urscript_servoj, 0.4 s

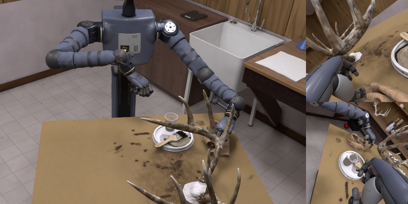R joints 87 31 -80 109 80 -64 18, 482 17 1103, 0 0 -100, 47 88 0, 17, tips 17 24 106, 17 69 108, 6 44 74, -10 40 66, -21 40 60. L joints 50 34 -18 49 86 -62 -60, 716 338 980, 27 -29 -92, -70 59 -40, 20, tips 15 -22 125, 15 -71 126, 6 -44 74, -10 -40 66, -21 -39 60. Torso joints 759. Camera 1939 -231 2068, -81 17 -56, 17 98 6
servoj([1.5190, 0.5394, -1.3882, 1.9077, 1.3901, -1.1121, 0.3135]) # right
rq_move(209) # right
set_thumb([0.017, 0.024, 0.106]) # right
set_index([0.017, 0.069, 0.108]) # right
set_middle([0.006, 0.044, 0.074]) # right
set_ring([-0.010, 0.040, 0.066]) # right
set_little([-0.021, 0.040, 0.060]) # right
servoj([0.8759, 0.5855, -0.3079, 0.8554, 1.5051, -1.0864, -1.0435]) # left
rq_move(201) # left
set_thumb([0.015, -0.022, 0.125]) # left
set_index([0.015, -0.071, 0.126]) # left
set_middle([0.006, -0.044, 0.074]) # left
set_ring([-0.010, -0.040, 0.066]) # left
set_little([-0.021, -0.039, 0.060]) # left
set_torso([0.759])

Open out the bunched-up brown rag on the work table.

set_index([0.017, 0.069, 0.107]) # right
set_little([-0.022, 0.040, 0.059]) # right
servoj([1.0246, 0.5095, -0.4651, 0.6729, 1.3359, -1.1307, -0.9640]) # left
set_index([0.015, -0.072, 0.126]) # left
set_middle([0.006, -0.044, 0.075]) # left
